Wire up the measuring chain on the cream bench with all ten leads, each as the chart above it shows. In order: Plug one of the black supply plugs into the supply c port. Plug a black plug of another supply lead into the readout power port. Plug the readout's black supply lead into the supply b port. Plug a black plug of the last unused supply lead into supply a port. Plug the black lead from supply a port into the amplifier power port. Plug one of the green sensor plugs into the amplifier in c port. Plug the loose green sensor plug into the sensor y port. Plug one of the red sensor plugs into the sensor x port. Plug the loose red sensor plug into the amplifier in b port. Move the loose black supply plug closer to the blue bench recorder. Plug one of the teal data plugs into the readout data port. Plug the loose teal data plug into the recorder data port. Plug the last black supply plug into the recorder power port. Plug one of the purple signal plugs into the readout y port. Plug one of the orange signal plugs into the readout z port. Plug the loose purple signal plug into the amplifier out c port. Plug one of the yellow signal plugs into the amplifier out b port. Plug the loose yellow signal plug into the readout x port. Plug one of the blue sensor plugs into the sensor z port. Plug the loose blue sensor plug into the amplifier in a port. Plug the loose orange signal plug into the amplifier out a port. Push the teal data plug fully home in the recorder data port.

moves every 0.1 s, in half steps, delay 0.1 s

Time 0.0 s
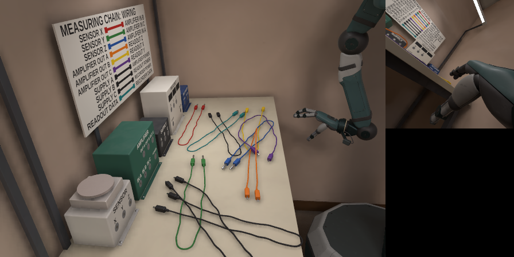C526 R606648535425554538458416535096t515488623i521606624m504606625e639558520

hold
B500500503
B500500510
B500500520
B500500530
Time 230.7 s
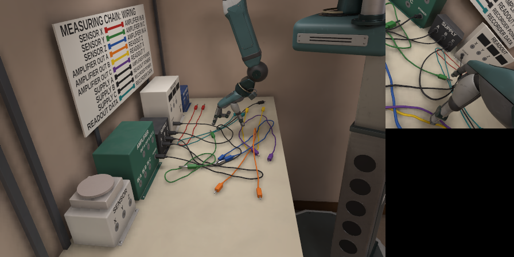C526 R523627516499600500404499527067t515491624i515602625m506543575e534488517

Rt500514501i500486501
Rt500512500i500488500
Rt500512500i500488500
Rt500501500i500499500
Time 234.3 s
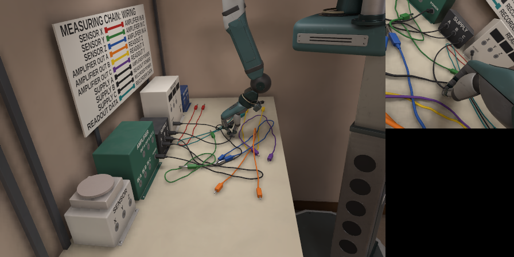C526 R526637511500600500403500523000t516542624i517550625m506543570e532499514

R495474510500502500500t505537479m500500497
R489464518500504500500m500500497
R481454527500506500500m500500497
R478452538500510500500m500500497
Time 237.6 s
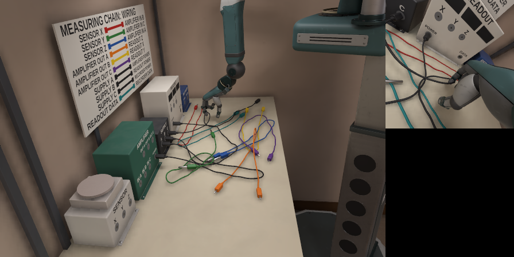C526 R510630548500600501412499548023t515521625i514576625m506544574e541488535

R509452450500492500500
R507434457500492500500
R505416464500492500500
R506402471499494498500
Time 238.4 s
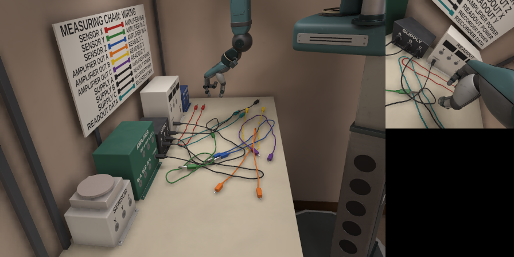C526 R513598534499600501408499539021t515521625i515572626m506544574e549457523

R500496497499500498500
hold
R498500501
Rt500499500i500502500m500500501
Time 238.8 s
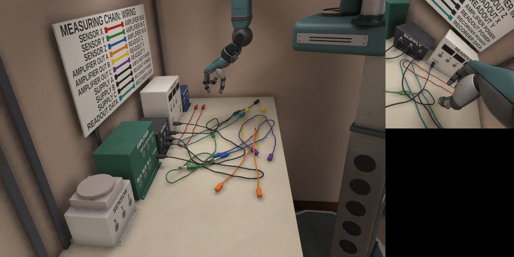C526 R513597534500600500408500539021t515521625i515572626m506544574e549457522

Rt500492501i501510501m499501510
Rt500480501i502521501m498511532
Rt500472499i505525499m499540546
Rt500475497i505522497m500554537
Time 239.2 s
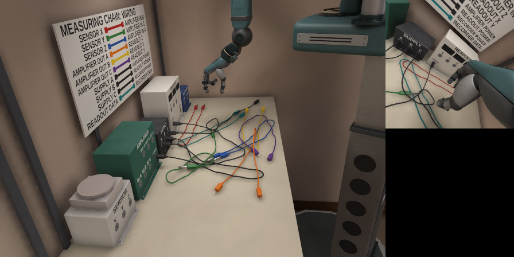C526 R513597534500600500408500539046t515508626i517589627m505548598e549457523

Ri506513497m502548516
Rm502526502
Rm501511500
Ri501501500m500504500
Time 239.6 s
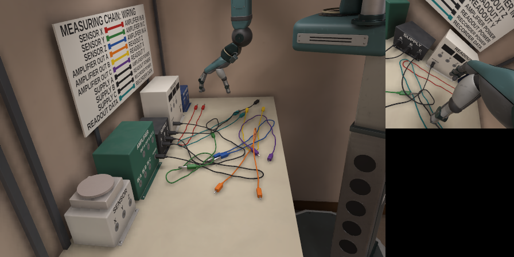C526 R513597534500600500408500539096t515488623i523605624m506604625e549457523

hold
hold
hold
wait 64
R509506495507490502500t500513502i500490502m500493500
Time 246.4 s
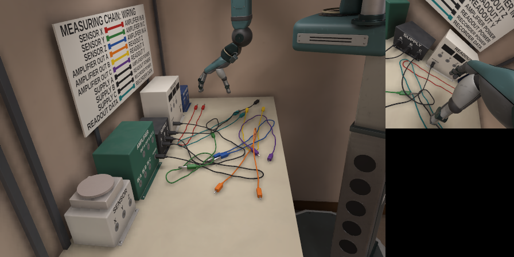C526 R513597534500600500408500539096t515488623i524606624m506606625e549457523

R518512490517480504500t500518502i500484502m500488500
R526518488525472505500i500486501m500488500
R534524484530466503500t500511500i500490500m500488500
R537528481535462504500t500511500i500491500m500488500
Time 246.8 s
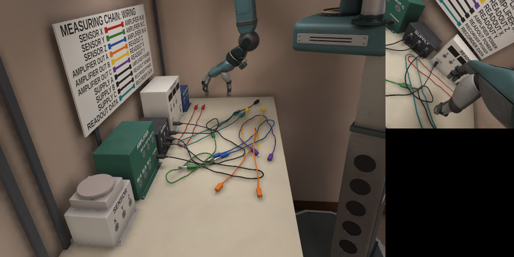C526 R518601532495598517402492519069t515506625i524589626m506592625e545462523

R538528480538462504500t500512500i500490500m500488500
R537526481536464505500t500511500i500490500m500488500
R535526483536468505500t500509500i500489500m500488500
R529522485531474505500t500503499i500498499m500497499
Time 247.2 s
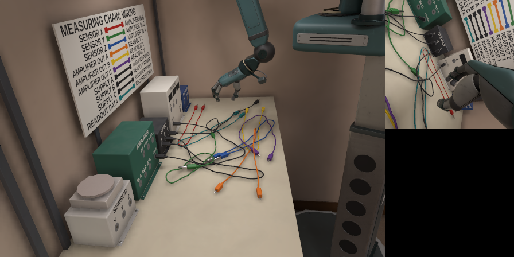C526 R525605529485591539401487492045t515518625i524578626m506578626e540472522

R524518487524480503500t501516496i499491498m500492497
R513510494514488501500t501504499i500495499m500497499
Rt501514497i499489499m500491499
Rt500500501i500500501m500500501
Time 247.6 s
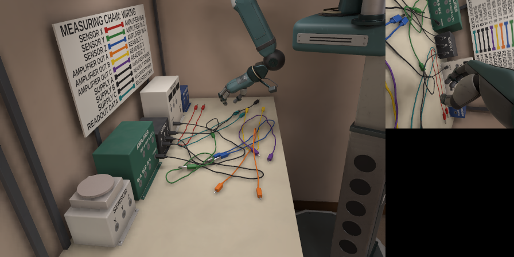C526 R528608527478584550403488478024t516529623i523568625m506569624e536483522

Rt499493502i501504501m500502502
hold
B508500500
Rm500501500 B523500500
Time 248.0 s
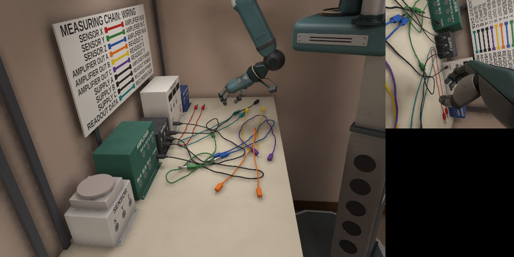C526 R528608528478584550403488478033t515523624i524571625m506571626e536483523

B538500500
B548500500
B554500500
B554500500
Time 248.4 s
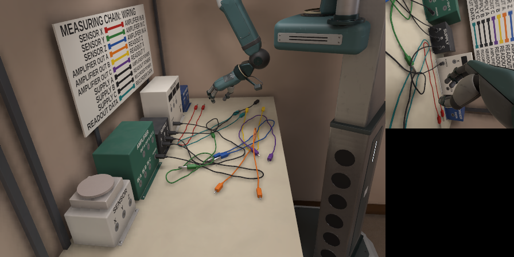C526 R513608541478584550403488478034t515523625i524572625m506572626e521483536

B549500500
B539500500
B525500500
hold
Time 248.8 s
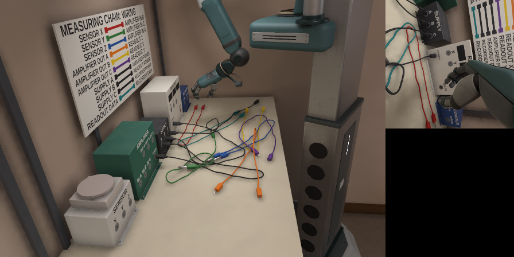C526 R499608553478584549403488478034t515523625i524572625m506572626e508483547

hold
hold
hold
hold
